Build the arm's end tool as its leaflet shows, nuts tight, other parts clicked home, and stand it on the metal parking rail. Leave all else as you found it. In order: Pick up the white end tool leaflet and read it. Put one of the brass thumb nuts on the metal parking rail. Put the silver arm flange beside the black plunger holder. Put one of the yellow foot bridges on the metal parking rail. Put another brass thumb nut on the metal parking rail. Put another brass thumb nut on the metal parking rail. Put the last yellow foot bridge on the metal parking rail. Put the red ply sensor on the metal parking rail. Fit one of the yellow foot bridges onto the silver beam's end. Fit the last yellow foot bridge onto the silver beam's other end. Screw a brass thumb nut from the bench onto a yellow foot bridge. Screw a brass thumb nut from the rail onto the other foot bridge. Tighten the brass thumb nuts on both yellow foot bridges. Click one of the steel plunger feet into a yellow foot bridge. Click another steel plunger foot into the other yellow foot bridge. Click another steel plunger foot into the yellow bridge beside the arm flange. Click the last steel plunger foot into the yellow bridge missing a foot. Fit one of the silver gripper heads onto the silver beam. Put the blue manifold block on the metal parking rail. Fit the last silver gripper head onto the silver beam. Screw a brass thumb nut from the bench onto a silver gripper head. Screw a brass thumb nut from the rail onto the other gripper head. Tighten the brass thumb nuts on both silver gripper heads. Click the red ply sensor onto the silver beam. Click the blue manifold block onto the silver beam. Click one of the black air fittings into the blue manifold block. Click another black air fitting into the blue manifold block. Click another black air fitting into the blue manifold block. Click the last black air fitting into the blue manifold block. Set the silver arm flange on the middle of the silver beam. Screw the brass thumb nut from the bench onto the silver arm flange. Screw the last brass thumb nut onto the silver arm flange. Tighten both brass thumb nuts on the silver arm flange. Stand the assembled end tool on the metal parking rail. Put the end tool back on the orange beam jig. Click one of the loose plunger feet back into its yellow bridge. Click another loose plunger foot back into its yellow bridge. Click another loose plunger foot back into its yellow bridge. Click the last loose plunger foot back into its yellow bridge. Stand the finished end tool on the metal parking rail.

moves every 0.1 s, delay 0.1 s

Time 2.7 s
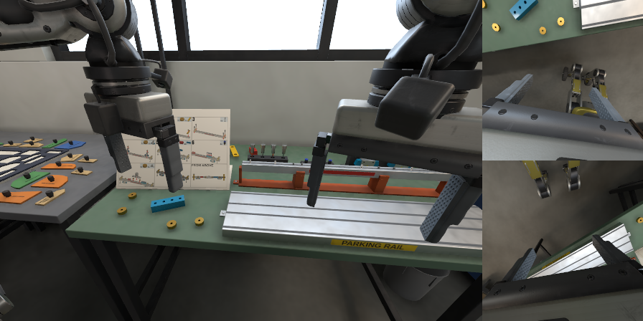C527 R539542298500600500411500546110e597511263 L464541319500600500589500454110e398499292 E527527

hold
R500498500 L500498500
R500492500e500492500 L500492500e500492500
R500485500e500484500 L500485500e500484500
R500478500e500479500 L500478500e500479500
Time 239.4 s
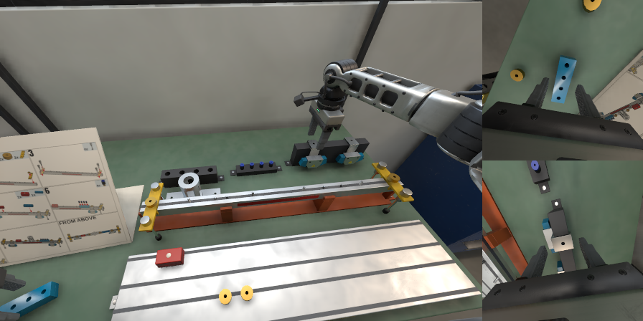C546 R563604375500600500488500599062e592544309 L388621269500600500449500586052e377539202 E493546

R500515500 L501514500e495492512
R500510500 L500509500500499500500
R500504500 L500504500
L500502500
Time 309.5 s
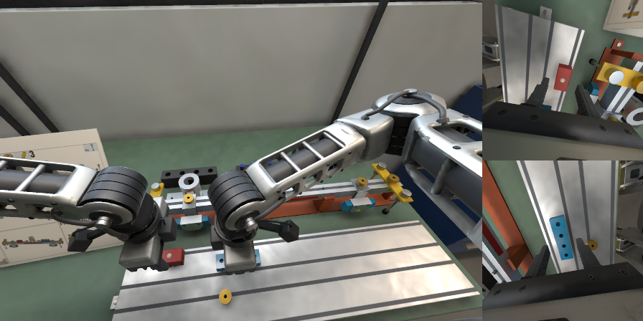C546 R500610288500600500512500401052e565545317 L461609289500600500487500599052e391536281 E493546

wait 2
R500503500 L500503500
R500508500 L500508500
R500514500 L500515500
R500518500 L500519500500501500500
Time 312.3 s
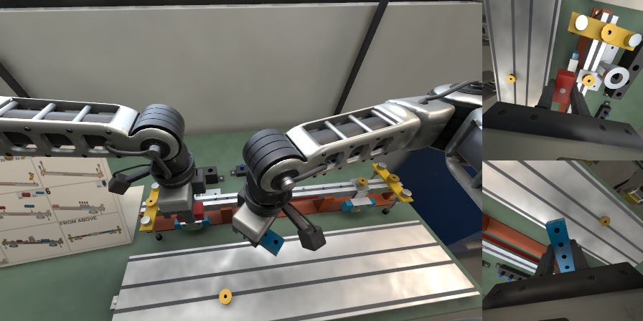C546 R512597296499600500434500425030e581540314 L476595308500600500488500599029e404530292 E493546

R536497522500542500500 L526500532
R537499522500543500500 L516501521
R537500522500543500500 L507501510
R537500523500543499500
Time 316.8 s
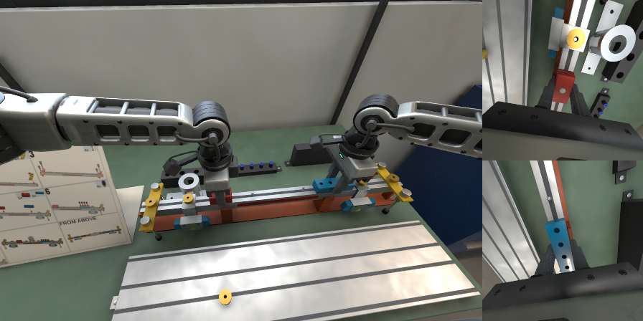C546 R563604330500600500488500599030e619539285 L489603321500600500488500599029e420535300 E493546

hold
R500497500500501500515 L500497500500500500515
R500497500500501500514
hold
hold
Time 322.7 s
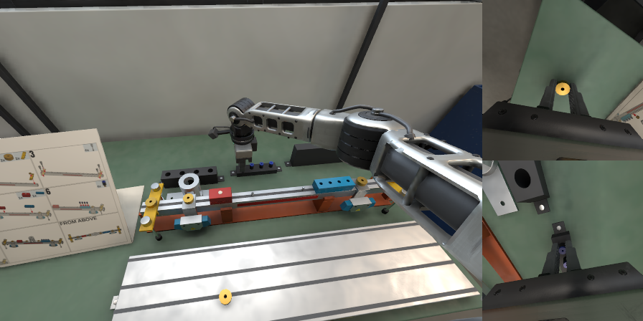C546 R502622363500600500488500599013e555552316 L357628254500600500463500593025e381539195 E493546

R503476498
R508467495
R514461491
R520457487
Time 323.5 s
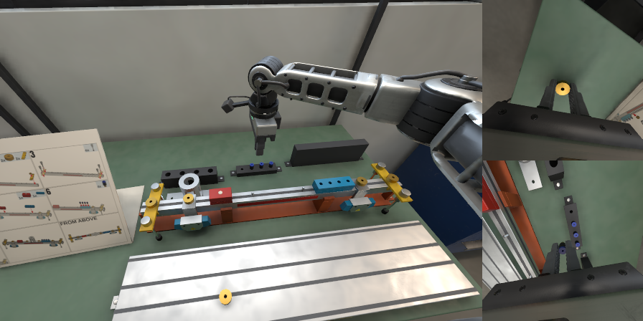C546 R516594353500600501488499599013e576539316 L357629254500600500463500593025e381539195 E493546

R548496469
R550499468
R550501467
R547501469
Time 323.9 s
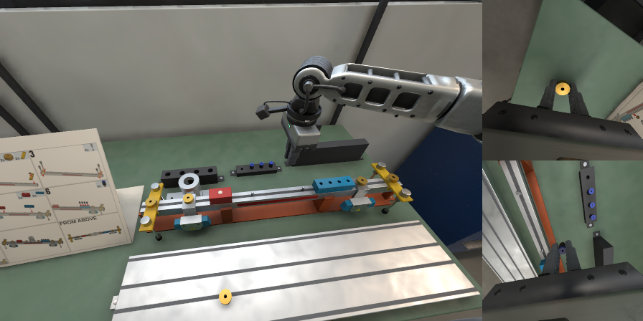C546 R537592340500600501488499599013e597537306 L357628254500600500463500593025e381539195 E493546

R542501472
R532501479
R521501486
R510501494
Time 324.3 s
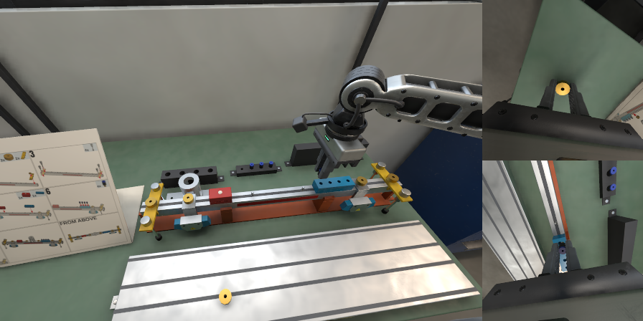C546 R552592330500600501488499599013e613536293 L357628254500600500463500593025e381539195 E493546

hold
hold
hold
R499502499
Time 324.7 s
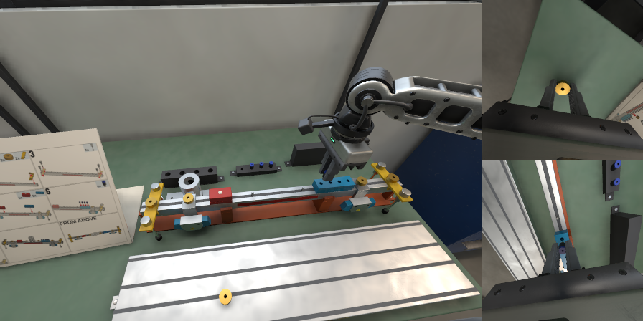C546 R554592329500600500488500599013e615536290 L357628254500600500463500593025e381539195 E493546

R499505499
R499508500
R499510500
R499510500
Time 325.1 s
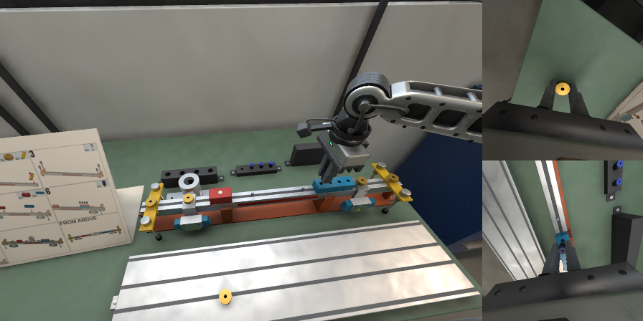C546 R554594329500600500488500599013e615537290 L357628254500600500463500593025e381539195 E493546

R500509500
R500509500
R500508500
R500505500
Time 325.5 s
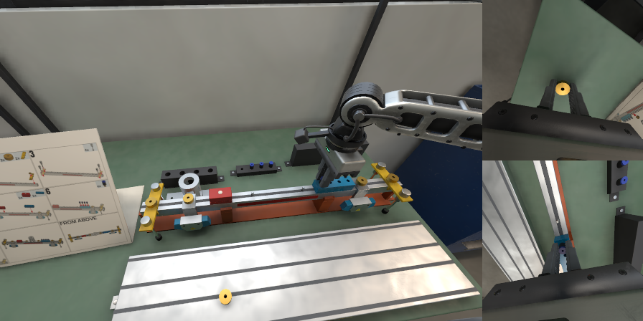C546 R553599329500600500488500599013e615538291 L357628254500600500463500593025e381539195 E493546

R500504500
hold
R500504500500500501500
hold
hold
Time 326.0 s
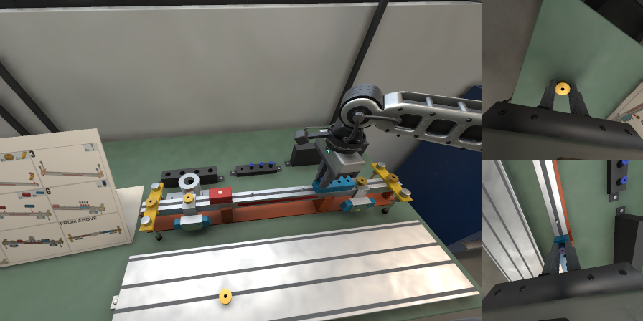C546 R553599329500600501488499599013e615539291 L357628254500600500463500593025e381539195 E493546

R500503500
R500502500
R500500500
R500499500
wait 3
R500498500500500500514
R500498500500500500512
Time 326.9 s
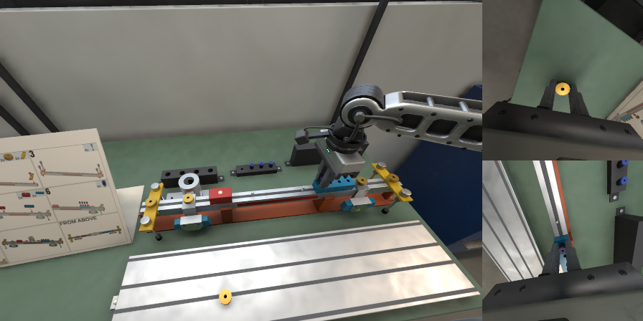C546 R553599329499600501488499599013e615539290 L357628254500600500463500593025e381539195 E493546

hold
hold
R500499500
R500495500
R498489500
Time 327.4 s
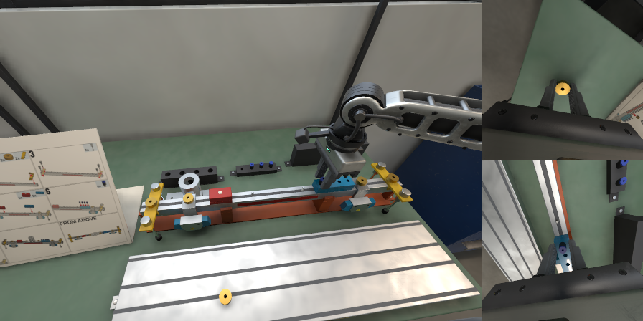C546 R553598329499600501488499599025e615538290 L357628254500600500463500593025e381539195 E493546

R496484500
R486487501
R473495503e481498521
R460506507500500500509e470502530 L500500500
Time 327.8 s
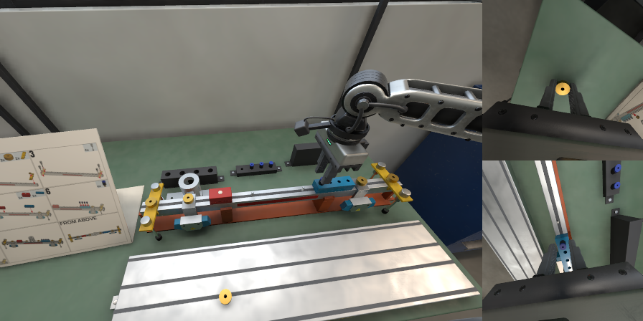C546 R551593329499600501488499599025e613537292 L357628254500600500463500593025e381539195 E493546

R451515510e461508534
R448521516e455511534
R450523523500500500500
R457523533
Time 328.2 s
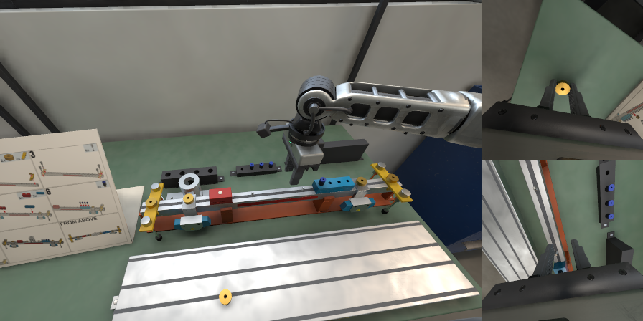C546 R534597332500600500488500599034e598540306 L357629254500600500463500593025e381539195 E493546

R465523541
R473522547
R480520549
R486516543
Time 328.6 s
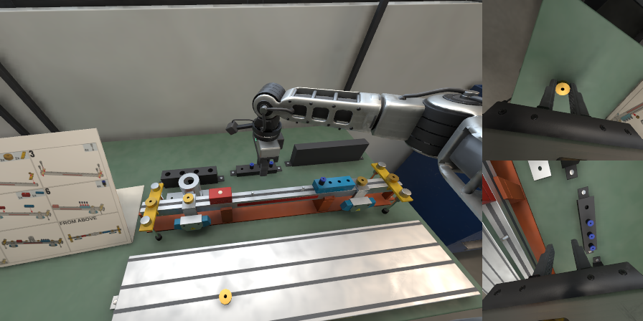C546 R517606347500600500488500599034e578544315 L357628254500600500463500593025e381539195 E493546

R491512531501500500500
R496507518
R500503508
R501500503
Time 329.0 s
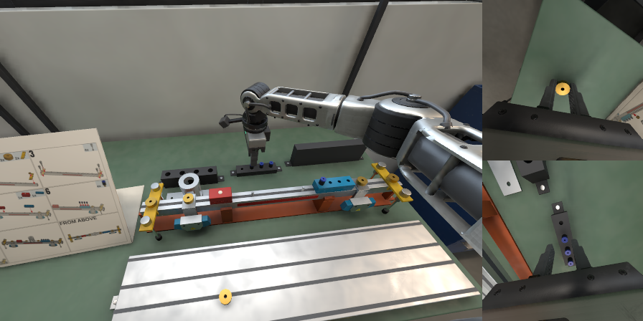C546 R511613363500600500488500599034e565547317 L357628254500600500463500593025e381539195 E493546

hold
hold
hold
R500504500
R500508500
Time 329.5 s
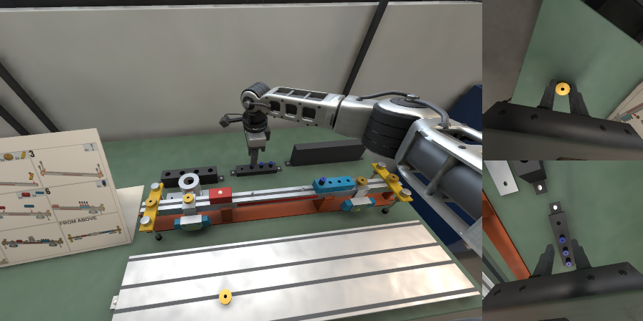C546 R511613364500600501488499599034e565547317 L357628254500600500463500593025e381539195 E493546

R499514500
R499518500
R499518499
R499514499
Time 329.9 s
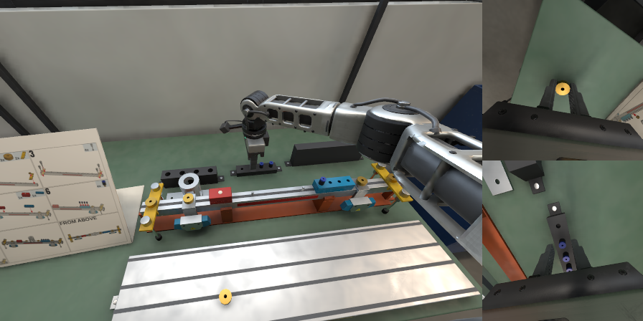C546 R511619364500600500488500599034e563549316 L357628254500600500463500593025e381539195 E493546

R500509499
R500505500
R500502501
hold
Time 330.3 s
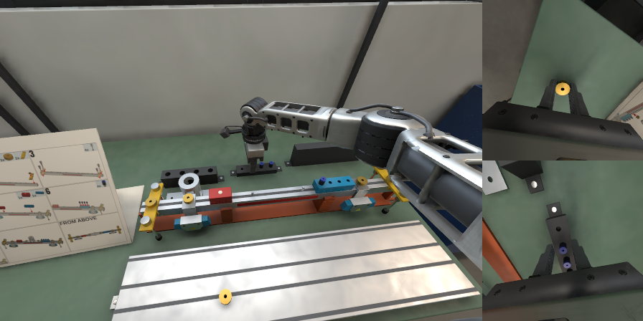C546 R510623364500600501488499599034e562551316 L357628254500600500463500593025e381539195 E493546

hold
R500499500500500500466
hold
hold
hold
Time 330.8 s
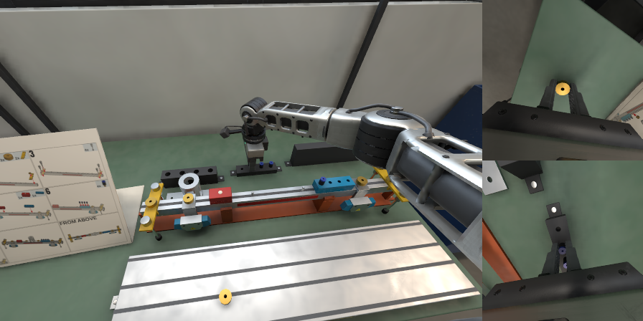C546 R510623364500600501488499599013e562551316 L357628254500600500463500593025e381539195 E493546

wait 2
R500496500
R501491500
R502482499
R504473497
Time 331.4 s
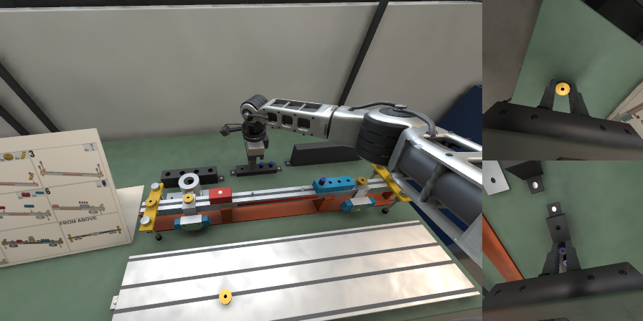C546 R511620364500600501488499599013e563551316 L357628254500600500463500593025e381539195 E493546

R510463493
R517456489
R525454488
R531458490
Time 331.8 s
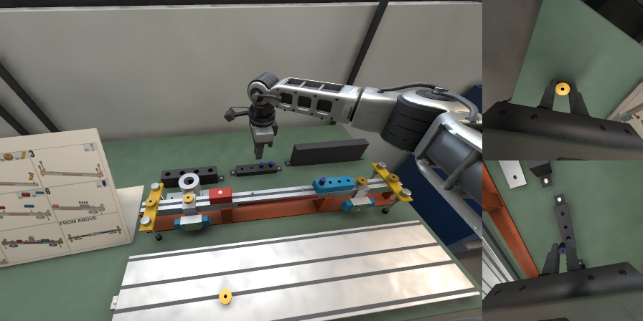C546 R516603360500600501488499599013e571543316 L357628254500600500463500593025e381539195 E493546

R540470496
R548482500
R552493494
R552498483
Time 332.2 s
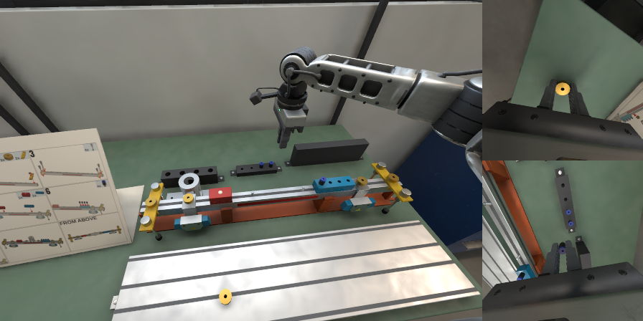C546 R534592359500600501488499599013e587537312 L357628254500600500463500593025e381539195 E493546

R547500469
R541500458
R533501451
R526500451
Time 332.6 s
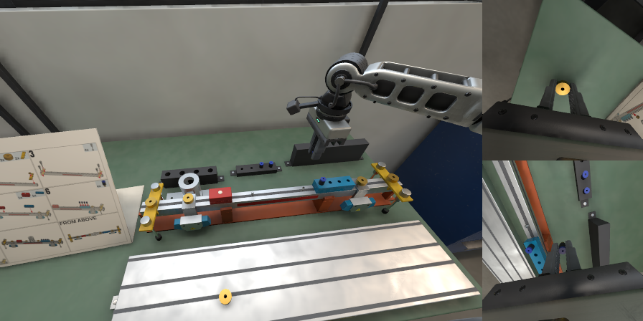C546 R553592344500600501488499599013e606537299 L357628254500600500463500593025e381539195 E493546

R517500462
R511500475
R505501488
hold
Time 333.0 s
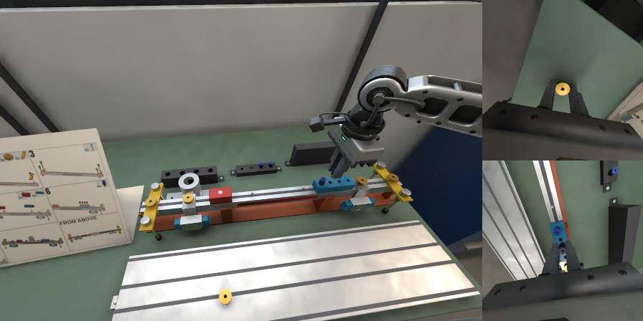C546 R560592330500600501488499599013e618536287 L357628254500600500463500593025e381539195 E493546

hold
R500500500
hold
R499502500
R498505500
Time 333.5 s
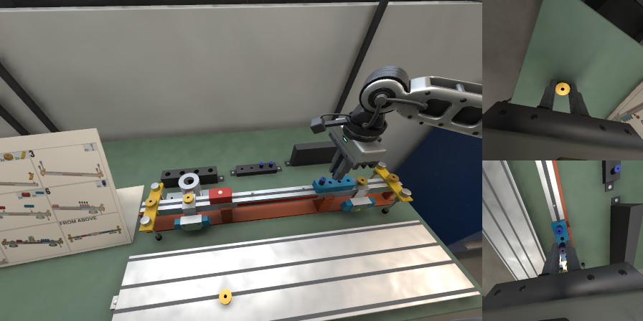C546 R560592330500600501488499599013e618536286 L357628254500600500463500593025e381539195 E493546

R498508500501500500500
R499509500
R499510500e500500500
R500510500e500500500
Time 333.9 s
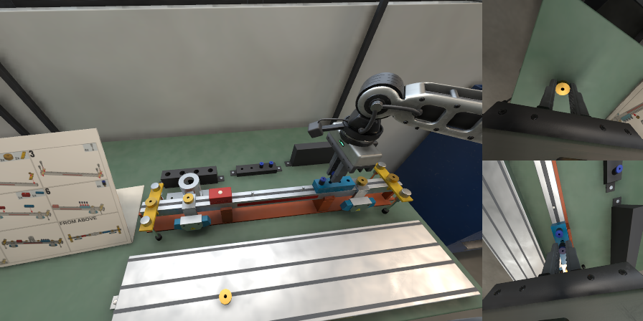C546 R560595330500600501488499599013e618537286 L357628254500600500463500593025e381539195 E493546

R500509501e500502500
R500508500e500502500
R500505500
hold
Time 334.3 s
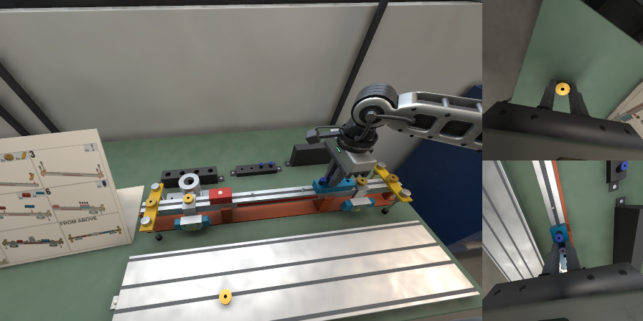C546 R560599330500600501488499599013e618538287 L357628254500600500463500593025e381539195 E493546

R499503500
hold
hold
R500502500
R500500500
R499499500
hold
R499498500
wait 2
R499498500500500500514
